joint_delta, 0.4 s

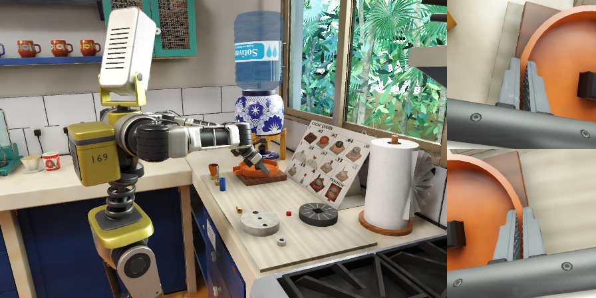R joints 85 0 -106 58 -128 69 90, 633 -15 71, 61 -20 -77, -30 -95 0, 6. L joints 80 28 -96 62 -111 40 28, 687 158 70, 61 -19 -77, -29 -96 0, 6. Torso joints 490. Base. Camera -221 -970 531, 53 81 -27, 83 -56 -4

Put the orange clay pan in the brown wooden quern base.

R498506499507494492504525 L498499500498502499496524 B500500500
